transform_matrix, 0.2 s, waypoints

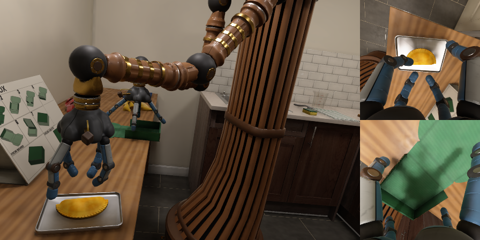R 516 -81 904, 0 0 -100, -25 -97 0, 195, tips 0 -109 179, 145 0 158, 0 110 178, -140 0 163. L 743 536 950, 0 0 -100, 68 74 0, 98, tips 0 98 179, 37 0 179, 0 -20 179, -38 0 179. Camera 733 1163 1297, -33 -90 -28, -94 30 13
right matrix: 0.967 -0.255 0.001 0.516 -0.255 -0.967 -0.004 -0.081 0.002 0.004 -1.000 0.904; gripper: 0.195; thumb: 0.000 -0.109 0.179; index: 0.145 0.000 0.158; middle: 0.000 0.110 0.178; ring: -0.140 0.000 0.163
left matrix: -0.736 0.677 0.002 0.743 0.677 0.736 -0.001 0.536 -0.002 0.001 -1.000 0.950; gripper: 0.098; thumb: 0.000 0.098 0.179; index: 0.037 0.000 0.179; middle: 0.000 -0.020 0.179; ring: -0.038 0.000 0.179

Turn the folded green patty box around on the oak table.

right matrix: 0.967 -0.254 0.003 0.516 -0.254 -0.967 -0.005 -0.081 0.004 0.004 -1.000 0.901; middle: 0.000 0.110 0.179; ring: -0.146 0.000 0.157
left matrix: -0.736 0.677 0.002 0.743 0.677 0.736 -0.001 0.536 -0.002 0.001 -1.000 0.946; thumb: 0.000 0.097 0.180; middle: 0.000 -0.019 0.179; ring: -0.037 0.000 0.179
